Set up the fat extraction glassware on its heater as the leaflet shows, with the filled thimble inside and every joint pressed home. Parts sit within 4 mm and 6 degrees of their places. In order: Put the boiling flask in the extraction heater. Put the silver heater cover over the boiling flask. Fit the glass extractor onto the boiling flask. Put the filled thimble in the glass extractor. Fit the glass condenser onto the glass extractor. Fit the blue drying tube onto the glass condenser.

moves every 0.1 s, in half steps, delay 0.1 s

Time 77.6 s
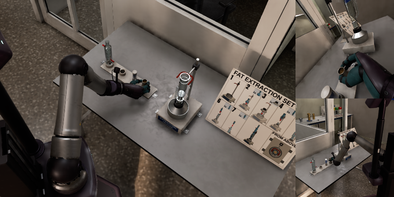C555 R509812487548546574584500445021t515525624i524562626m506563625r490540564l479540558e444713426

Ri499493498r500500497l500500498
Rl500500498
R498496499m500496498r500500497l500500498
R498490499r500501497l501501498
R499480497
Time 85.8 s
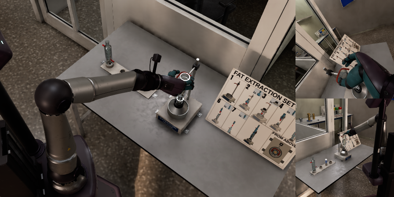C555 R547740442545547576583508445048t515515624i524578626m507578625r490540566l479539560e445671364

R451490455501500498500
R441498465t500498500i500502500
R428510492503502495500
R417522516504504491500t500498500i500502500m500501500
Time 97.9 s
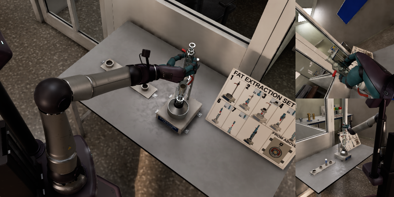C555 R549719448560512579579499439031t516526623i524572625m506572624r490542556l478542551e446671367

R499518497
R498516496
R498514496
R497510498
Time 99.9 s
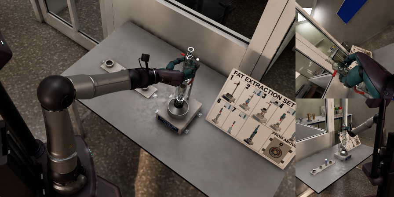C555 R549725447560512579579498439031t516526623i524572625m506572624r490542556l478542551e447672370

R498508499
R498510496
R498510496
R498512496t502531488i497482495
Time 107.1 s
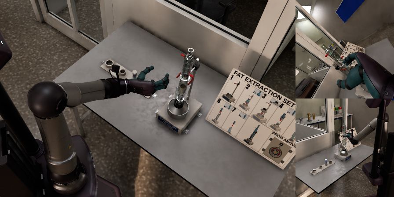C555 R518740445559515580580499441057t515510625i523583625m507583626r490540566l479539559e443671368

R435584553498498503500
R446590555t500506500i500497500m500497499r500500499
R452594557499498502500t499500500i501500500m500499500r499500500
R455598556497498501500t500507500i500497500m500496500r500500499
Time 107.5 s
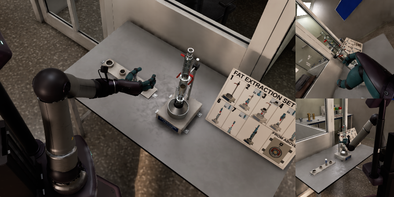C555 R508754455558517580581500441053t515513625i523582625m507581625r490540566l479539559e442677385

R456600557496498502500t500499500i500499500m499500500r500501500
R455600559i500499500
R454600558498498503500m500501500
R454600558498496503500
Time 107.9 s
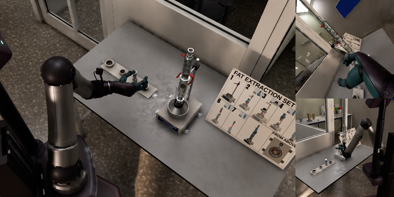C555 R500771465557518580581500442052t515513625i524580625m506581625r490541566l479539559e441687404

R456598557e480578588
R459596557r500499500
R462594556499498502500t500501500
R471588553t500507500i500497500m500497500r500500499
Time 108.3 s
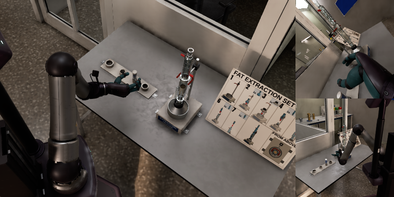C555 R494785474556520581582500443053t515513625i524580625m506581625r490541566l479539559e438697415

R481580553499498502500t500503500i500498500r499500500
R491572552t500511499i499494500m500494499r500500499l500500499
R497566551t500500499i500499500m500499500r500500501l500500501
R505556547t500499500i500499500m500499500
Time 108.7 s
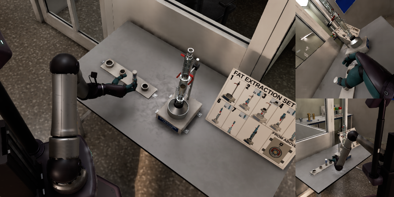C555 R490801484555520581583500444041t515520624i523577625m506576625r490540565l479539559e437713427

R509546544t500498500i500499500l500500501
R515532542t500506500i500496500m500497500r500500499l500500499
R519520537t500503500m500496500r500500499l500500499
R522512532t501510499i500495499m500495499
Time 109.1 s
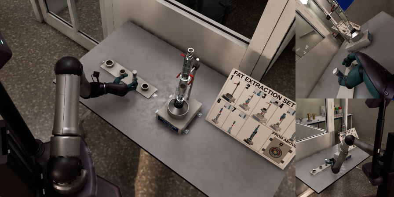C555 R491808491555521581583500444041t515519624i524575625m506576625r490540566l479539560e438720430

R521508526t500499500i500499500m500499500
R514504519r500500501
R507502512
Ri500501500
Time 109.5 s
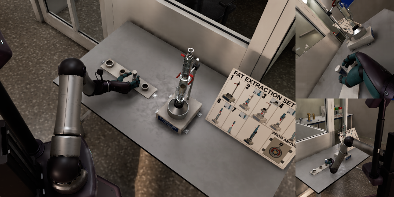C555 R495810496555521581583500444034t515523624i524572625m506573625r490540566l479539559e440724432

R502498501
hold
hold
hold
Rt500504500i500495500m500495500
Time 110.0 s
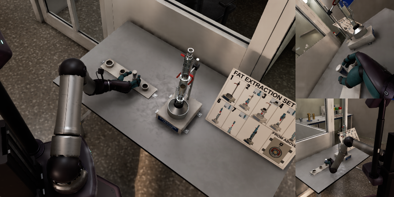C555 R495810497555521581583500444037t515521624i524573625m506573625r490540566l479539559e440724432

hold
Rt500504500i500495500
Rt500503500i500495500m500495500
Rt500503500i500495500m500495500
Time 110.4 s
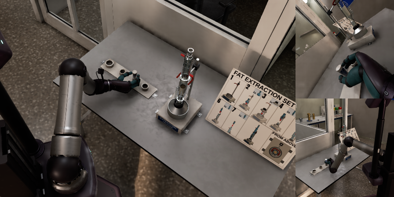C555 R495810497555521581583500444028t515525624i524568625m506568625r490540566l479539559e440724432

Rt500503500i500495500
Rt500504500i500495500m500495500
Ri500495500m500495500
Rt500499500i500499500m500495500
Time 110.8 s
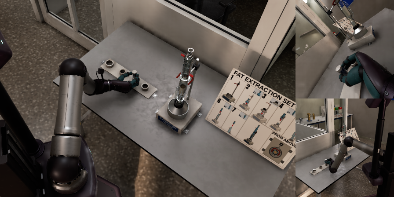C555 R495810497555521581583500444020t515527624i524562626m507563626r490540566l479539559e440724432

Rt500507499i499497499m500498499r500500499
Rt502519494i499492497m499494496r500500497l500501498
Rt503530489i498487495m499489494l501500497
Rt503531488i498485495m499487494r500500497l501501497
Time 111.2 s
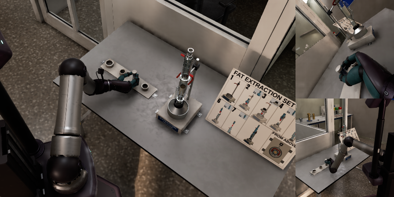C555 R495810497555521581583500444017t515530624i524561625m506562625r490540564l479539557e440724432

Ri497484494m499486494r500500497l501501498
Rr500500497l501501498
Rr500500497l500500498
R499496497r500500497l500500498
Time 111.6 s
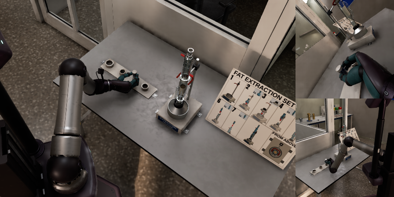C555 R495810497555521581583500444016t515530624i523561625m505561625r490540561l479540555e440724432

R499490497
R499480497r500501497l500501498
R499470497
R499462497
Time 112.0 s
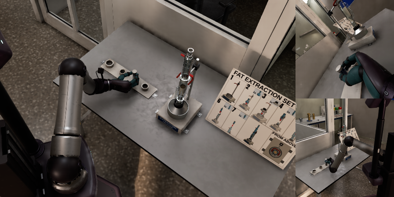C555 R495808497555521581583500444016t515530624i523561625m505561625r491540558l479541553e440723431

R502452494r499501499l500501499e495464482
R507438490
R510422482
R515406474r500501499l500500499
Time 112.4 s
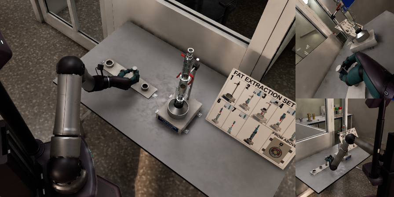C555 R496798496555521581583500444016t515530624i523561625m505561625r490541557l478542551e440714427

R520396467
R522388464
R525384464
R525382464
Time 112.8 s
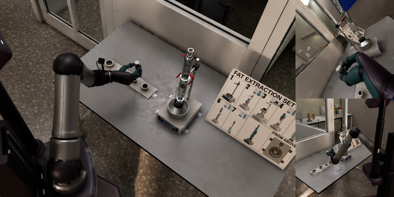C555 R499783491555521581583500444016t515530624i523561625m505561625r490542556l478542551e442703420

R525382464e500422421
R525382464
R523384462
R523384462
